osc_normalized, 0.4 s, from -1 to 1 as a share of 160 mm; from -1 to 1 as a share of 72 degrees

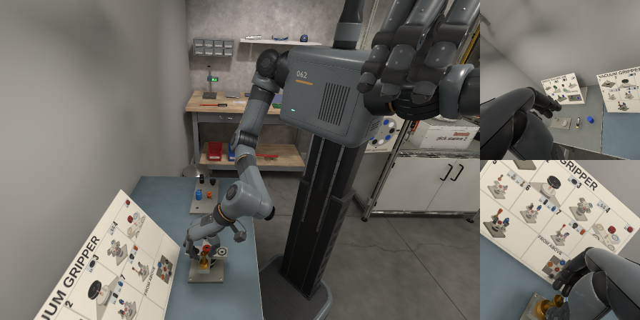R 518 -39 130, 0 1 -100, 75 -66 0, 25, tips 17 26 123, 25 66 124, 6 67 124, -13 40 62. L 435 257 659, 0 0 -100, -100 0 0, 96, tips 17 13 122, 29 -106 123, 6 -107 125, -18 -107 121. Base. Camera 743 333 700, -59 -62 -51, -74 67 4

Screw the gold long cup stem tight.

[0.001, 0.007, -0.002, -0.004, -0.001, 0.578, 0.51, 0.000, 0.007, 0.001, 0.000, 0.000, 0.000, 0.000, 0.000, 0.000, 0.000, 0.001, 0.006, 0.000, 0.000, 0.000, 0.000, 0.000, 0.000, -1.00, 0.000, 0.000, 0.000, 0.000, 0.000, 0.000, 0.000, 0.000, 0.000, 0.000, 0.000, 0.000, 0.000, 0.000, 0.000]
